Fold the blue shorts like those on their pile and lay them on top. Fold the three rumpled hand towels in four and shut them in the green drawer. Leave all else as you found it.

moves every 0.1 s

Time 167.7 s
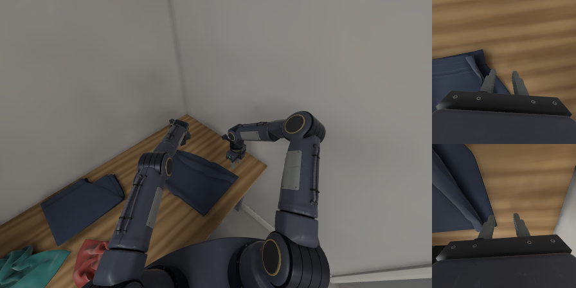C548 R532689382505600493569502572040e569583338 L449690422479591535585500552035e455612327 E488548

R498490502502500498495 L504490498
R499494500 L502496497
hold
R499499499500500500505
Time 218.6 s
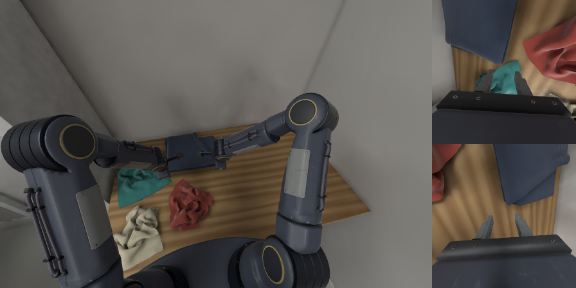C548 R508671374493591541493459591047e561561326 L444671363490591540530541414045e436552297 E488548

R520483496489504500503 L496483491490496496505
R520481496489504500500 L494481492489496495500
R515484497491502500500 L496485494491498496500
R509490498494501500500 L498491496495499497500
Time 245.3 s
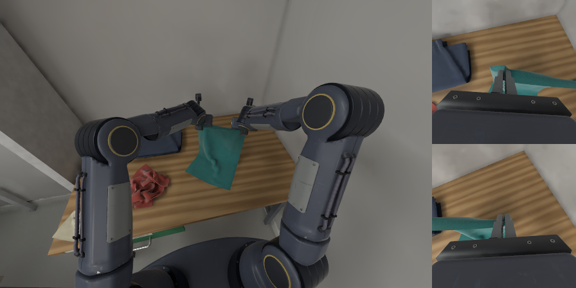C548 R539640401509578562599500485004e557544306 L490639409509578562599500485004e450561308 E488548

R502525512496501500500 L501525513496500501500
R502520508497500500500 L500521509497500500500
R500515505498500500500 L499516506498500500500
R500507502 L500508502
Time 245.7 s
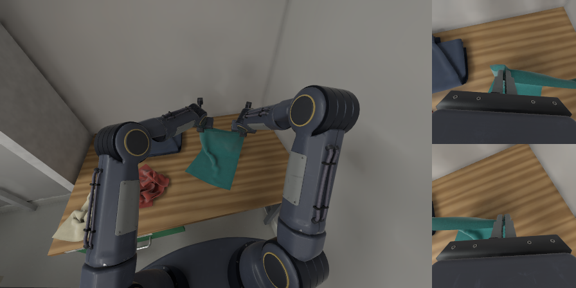C548 R539648405509581558599500485004e555549314 L491647413509581558599500485004e452570314 E488548

hold
R500499498500500500500
hold
hold
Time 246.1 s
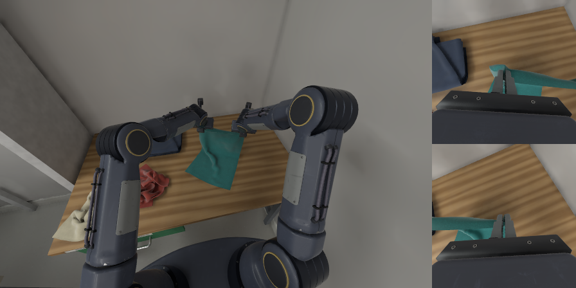C548 R540648405509581558599500485004e555549315 L491648413509581559599500485004e452570314 E488548

hold
hold
hold
hold
hold
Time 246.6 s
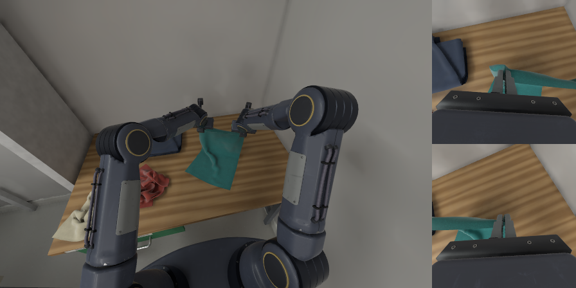C548 R540648405509581558599500485004e555549315 L491648413509581559599500485004e452570314 E488548

R499499498499503500500 L500499504499503501500
R498499497498506500500 L501499510498506501500
R496500496497509500500 L501500516497510501500
R496500493497513501500 L501500518497513501500
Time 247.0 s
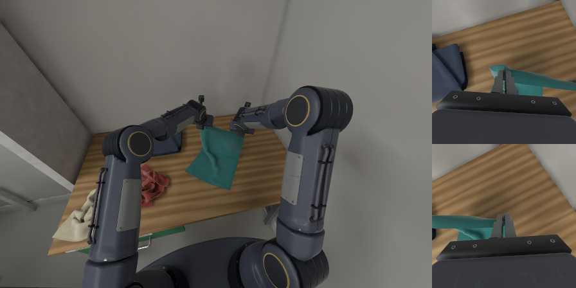C548 R539648404514583554597500475004e554550315 L492648419513583554597501475004e451576318 E488548

R495501490496514501500 L500501513496514501500
R494502487495513501500 L500503504496513501500
R494507483496509501500 L499507493496510501500
R495511479497505501500 L498511485497505501500
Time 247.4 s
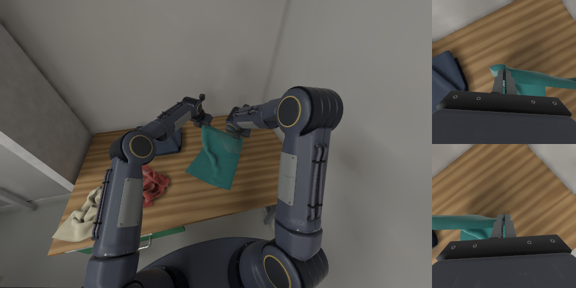C548 R536651399520586547592500460004e550550316 L492650419520586546592500460004e449585321 E488548

R495514477497503501500 L496513481497503501500
R496514478497502501500 L495514479497502501500
R495515479497501501500 L494514479498502501500
R494514478497501501500 L493514479498501502500
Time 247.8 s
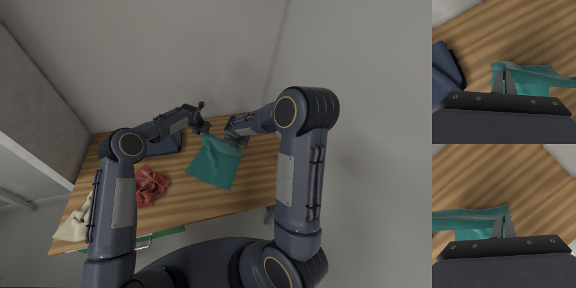C548 R534657390520588543591500458004e547549315 L490657411520588543591500458004e444581320 E488548

R493513478497501501500 L492513479497501502500
R492513478498500501500 L491513478e489495497
R491513479498500501500 L490513479498500501500e488495496
R490513478498500501500 L490513479498500501500
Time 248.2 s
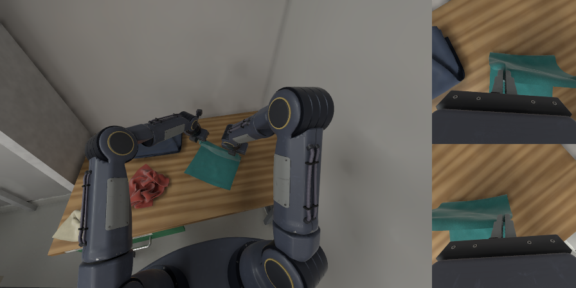C548 R531662383519590540591500457004e544549314 L487662404519590540591500458004e440577318 E488548

R490513479497500501500 L490513480498500501500
R491515480 L490514480497500501500
R491515481498500501500 L491515481
R491516481498500501500 L492516481498501501500
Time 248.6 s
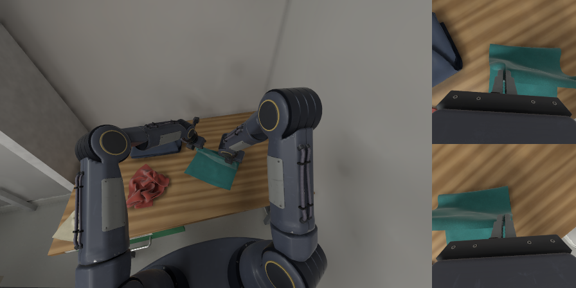C548 R527668375518591537591500458004e540550315 L483668396517591538591500458004e437575316 E488548

R492517481498500501500 L492517481498501501500
R493518482498500500500 L492517482498500501500
R493518482498500501500 L492518483498500501500
R494518483498500501500 L493518484498500501500
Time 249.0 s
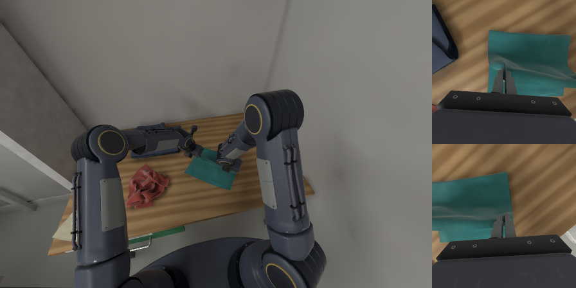C548 R523677367516593534591500457004e533552316 L479676388516592535591500458004e436574315 E488548

R493519483498500501500 L492519484498500501500
R493519484 L492520484
R494520485499500500500 L493521485499501501500
R495520485499500500500e477513503 L494521485499501501500
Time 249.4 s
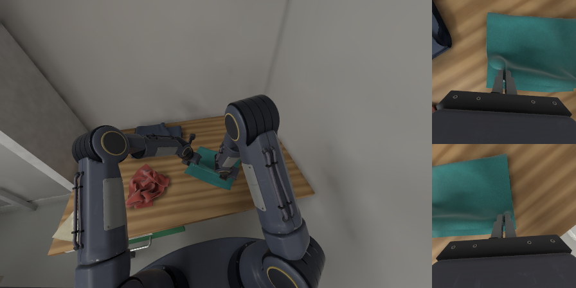C548 R521685361516593533591500458004e523556317 L476685382515593533590500457004e435575316 E488548

R495521485499500501500e475515502 L494521486499500501500
R495521487499500501500e469516499 L494520487499500501500
R496517489499500500500e470516496 L495516490
R498512492 L497511493
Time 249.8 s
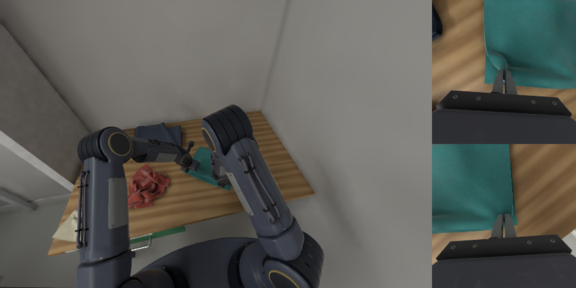C548 R518693356515594531591500458004e511562316 L474693378515594531591500458004e437577317 E488548

R500506495 L499506496
hold
hold
hold
R500503497 L499502498
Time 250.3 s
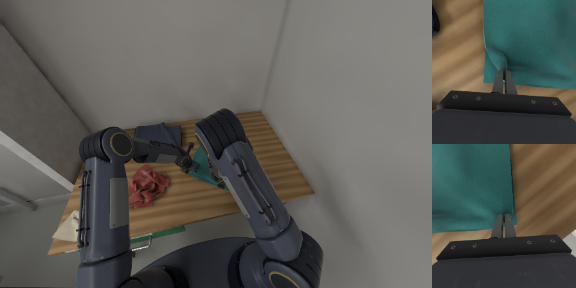C548 R518694356515594531591500458004e507564315 L474694377515594531591500458004e437578318 E488548

R499506496 L499506496
R499508495 L498508495
R500508495 L498507496500500500509
R501507495 L498506497
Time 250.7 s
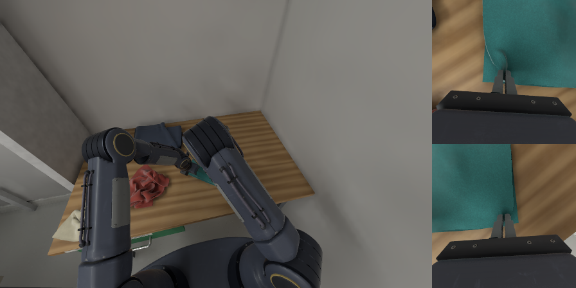C548 R518697355515594531591500458004e499568312 L473697376515594531591500458004e438579318 E488548

R501505496500500500507 L498505497500500501515
R503503496 L497503499500500501507
R505502496500500500515 L496501500500500500516
R505501496 L496501501
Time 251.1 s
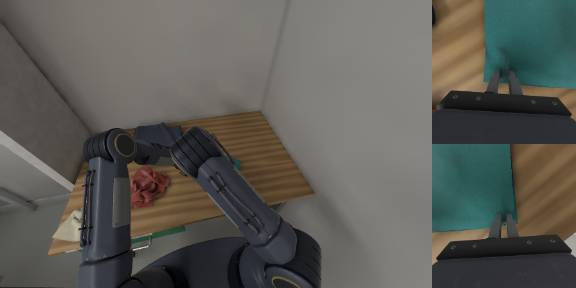C548 R519698354515594531591500457018e492572308 L472698376515594531591500458019e437580319 E488548

R504501497500500500510 L496501501500500500509
R505501497e496504499 L496501501
R504501497499500500508e496504499 L495501501500500501525
R505501497e496505499 L496501501
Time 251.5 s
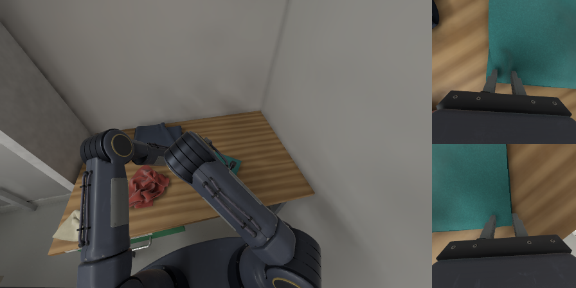C548 R520698353515594531590500457035e490573307 L470698377515594531591500458028e436581319 E488548

R504501497500500500508e496505499 L497501501500500500509
R505501497e496505499 L496501501
R504501497 L496501500
R504501498
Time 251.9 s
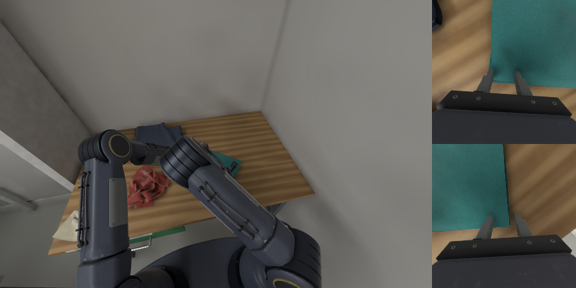C548 R521698352514594531590500457044e488575305 L469698378515594532591500458044e434581319 E488548

hold
hold
R503493497497500500505 L500492499499500501505
R502485497495500501506 L500483500498500502507
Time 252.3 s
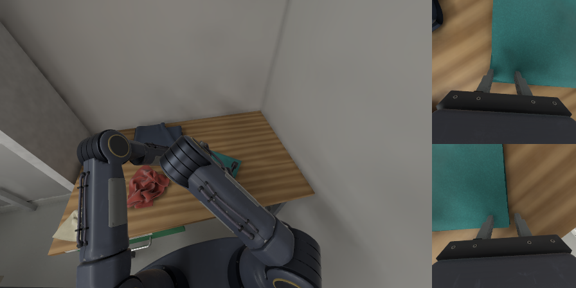C548 R522698352514594530591500457044e491572307 L469698378515594531591500458044e434581318 E488548

R501476500494498503500e619448552 L501474500497499502500
R501470503494496503500e619463537 L501471499496498501500
R504467501492494502500 L499468497495496501500
R505467501492490502500 L494469493494493502500e493486490
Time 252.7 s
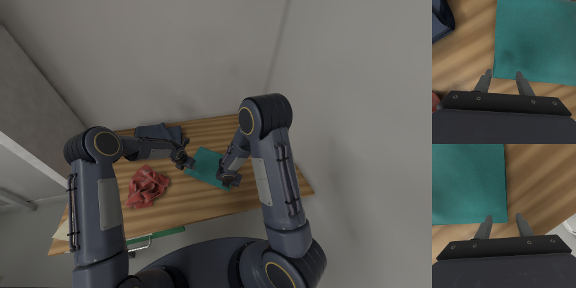C548 R522688352510597523592499461051e534556320 L468688377512595527592500460051e431575314 E488548

R510466503492486502505 L489468491492491502504e494485489
R515467504492484501500 L483469487491489502500e493484487
R520470505493483501500 L479469483491489502500e491483485
R524472506493484501500 L473471479491489502500
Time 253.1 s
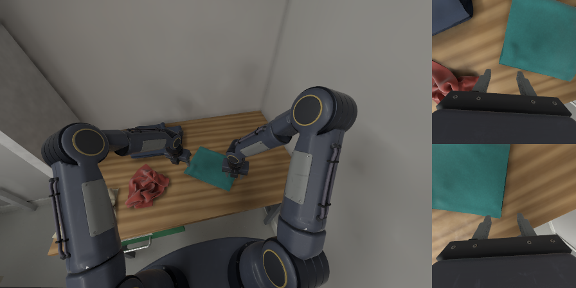C548 R528673354504599512598498483056e561551316 L461673372505599516597499475055e428567309 E488548

R526475506493485501504 L469474477491490502504
R530477507493485501500 L466476474491490502500
R530481507494485501500 L467480474492491502500
R525486506495488501500 L473485479494493502500
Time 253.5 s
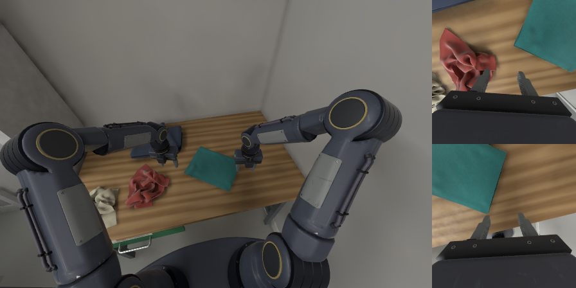C548 R540663357501600503600499504060e574550310 L448663363501600504599499489059e422560300 E488548

R518491504497492500500 L481491485496495501500
R510495501 L490496492497497501500
hold
R500499499500500500500
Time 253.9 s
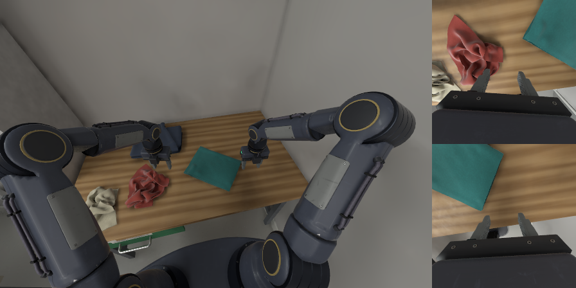C548 R545661358500600500599500511060e577550308 L443661359500600500600500494059e420558298 E488548

hold
L500499499
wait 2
R499500499
hold
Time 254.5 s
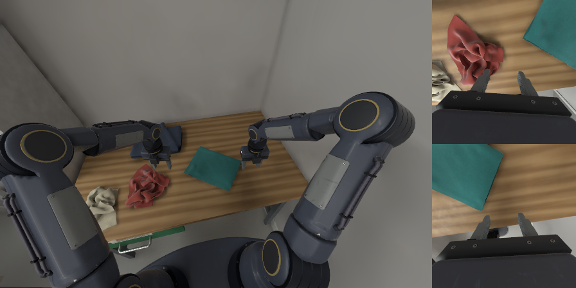C548 R545661358500600500599500511060e577550308 L443661359499600500600501494059e421558298 E488548

hold
hold
B498500504
B492501515
B483502530
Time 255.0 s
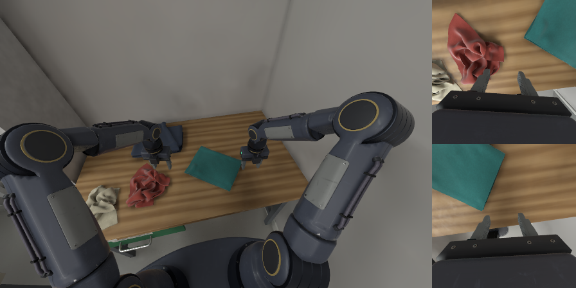C548 R545661358500600500599500511060e577550307 L443661359499600500600501494059e420558297 E488548

B475504544
B469504556
B463504567
B460504572
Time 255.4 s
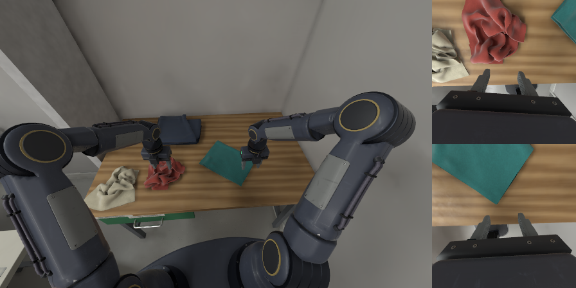C548 R545661358500600500599500511060e575550308 L443661359499600500600501494059e419558293 E488548

B458505575
B459505574
B461504571
B464504564
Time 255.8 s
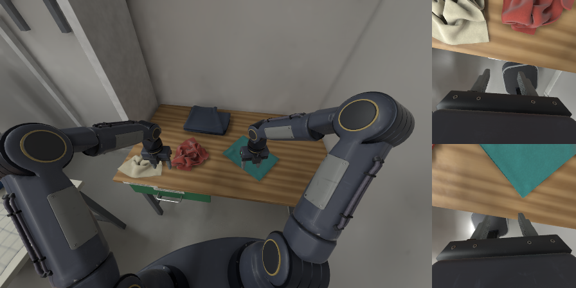C548 R545661358500600500599500511060e577550309 L443661359500600500600500494059e421558298 E488548

B469504555
B476503543
B485502528
R501501501 B493501514
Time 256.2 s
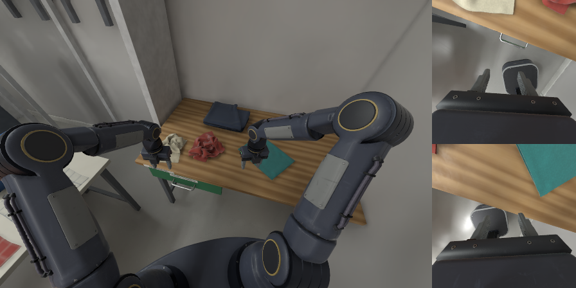C548 R545661359500600501599500511060e577551310 L443661360500600500600500494059e420558298 E488548

hold
hold
hold
hold
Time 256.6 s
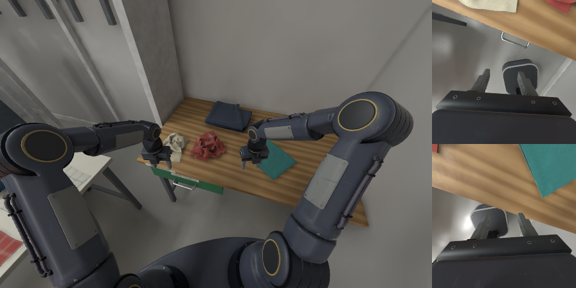C548 R545661358500600500599500511060e577550308 L443661359499600500600501494059e421558298 E488548

hold
hold
L499503498502502500500
L498506497505505500497
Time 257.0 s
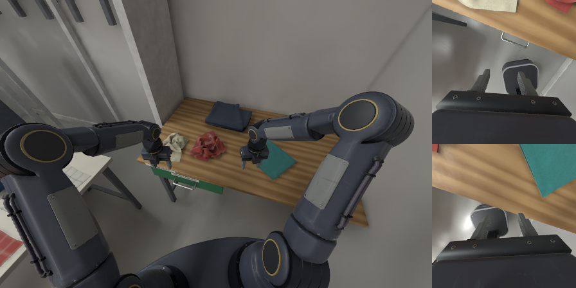C548 R545661358500600500599500511060e577550308 L443661359499600500600501494059e420558298 E488548

L496510495508508500507
L496514495510511500504
L496515494511512500500
L497514494511512501505
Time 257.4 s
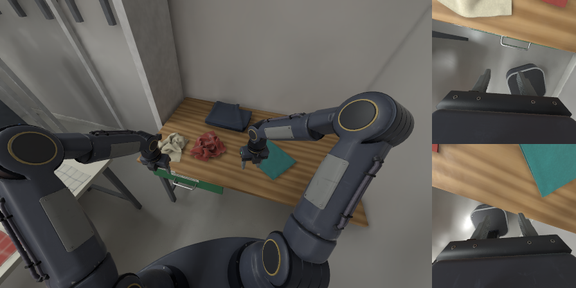C548 R545661358500600500599500511060e577550309 L441667358500599514598502479056e418557295 E488548

L496514494511512501500
L496515494511511500497
L496515494511511500500
L497513494511511500500
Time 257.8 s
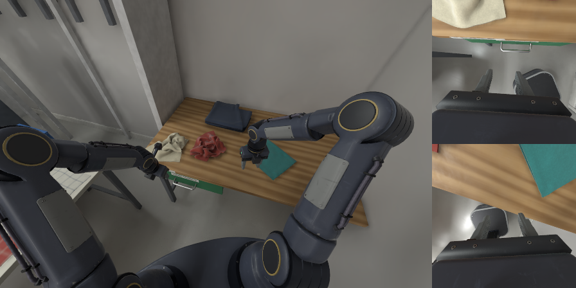C548 R545661358500600500599500511060e577550309 L440673356504596529593508464048e418556294 E488548

L497513495511512500500
L498515494510512500495
L499515493510512500500
L499513493510511500500e554501523
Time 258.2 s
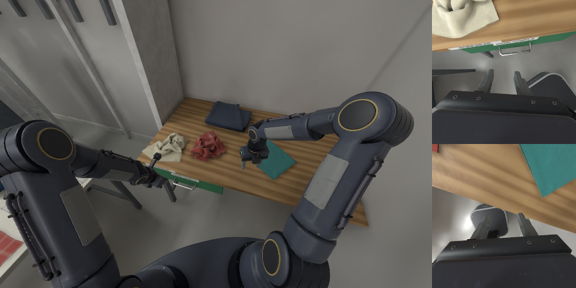C548 R545661358500600500599500511060e577550309 L439680353510590542585514450043e428555298 E488548

L497511495511511500500
L495512495511510501496
L496511495509509501500
L498508496507507501500
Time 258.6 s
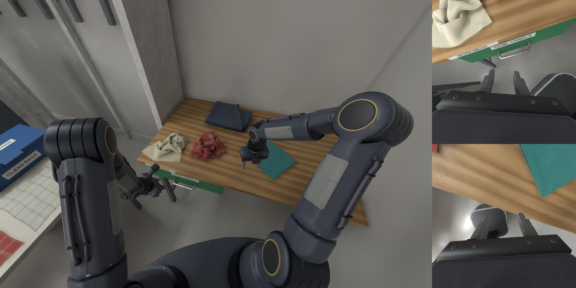C548 R545661358500600500599500511060e577551309 L438684351516584551578521441039e440560306 E488548

L499504498504504500500
hold
hold
L500499499
hold
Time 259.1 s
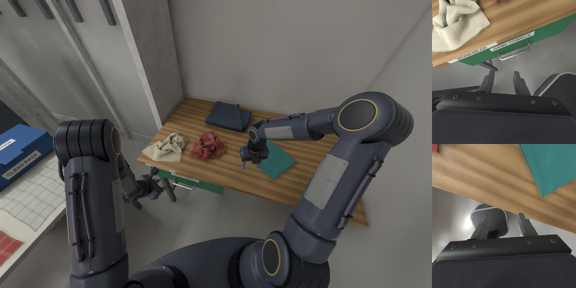C548 R545661358500600500599500511060e577550309 L437686351519582554575524438039e440562308 E488548

L502502499501502502500
L504506499503505504500
L507510499504509507500
L508513499505512509500
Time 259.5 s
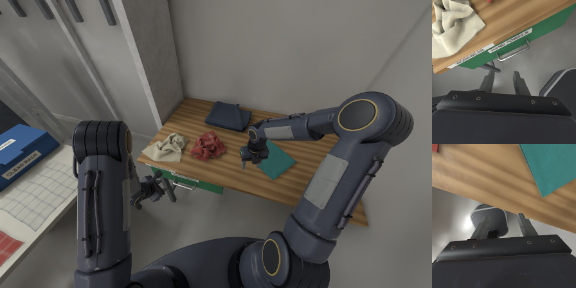C548 R545661358500600500599500511060e577551309 L439689351518581556567532433039e445565310 E488548

L509513499506514510500
L508513500506514510503
L509513501506513510500e528522512
L508513501506513510500e528525511
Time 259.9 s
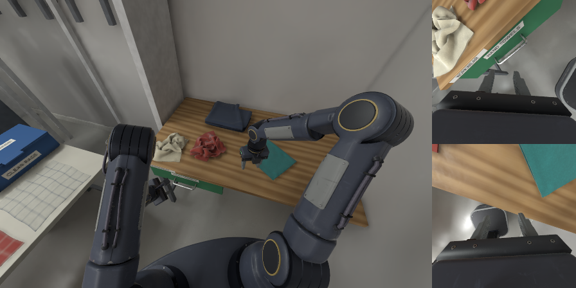C548 R545661358500600500599500511060e577550309 L443695351518578559546546424039e455573316 E488548

L508514501506514510500
L507513503506513510503
L508514503507513510495
L508513503506513510500
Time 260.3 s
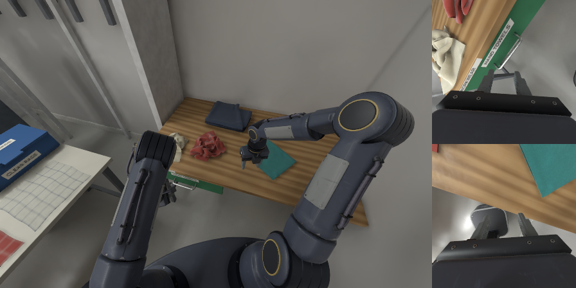C548 R545661358500600500599500511060e577550308 L446700353519576562527557422042e465583319 E488548

L507513503506514510500
L506511504506513510504
L506512504506513510500
L506513505506514510500
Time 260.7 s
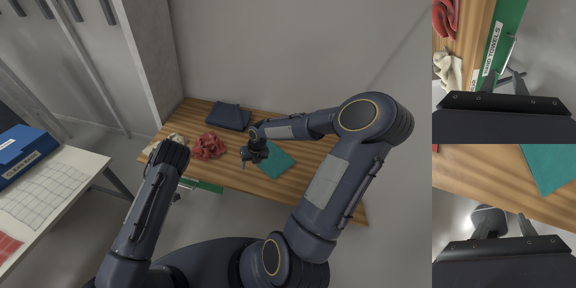C548 R545661358500600500599500511060e577550308 L449706355521573565499566425036e473593321 E488548

L505513505506514510500
L505513506506513510500
L506517509505510507500
L507522513503506504500e509527501
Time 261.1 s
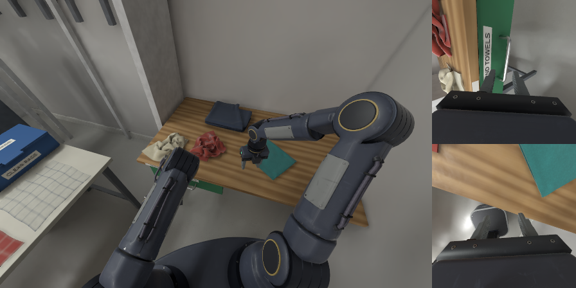C548 R545661358500600500599500511060e577550308 L452713358523571567479571432036e478603321 E488548

L508526518
L509527522
L507523520
L505518515
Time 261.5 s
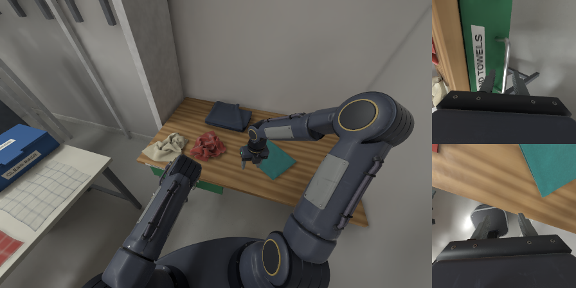C548 R545661358500600500599500511060e577550308 L455724367524571567478571433036e479613322 E488548

L504515513
L504513513
L503511510
L502508507
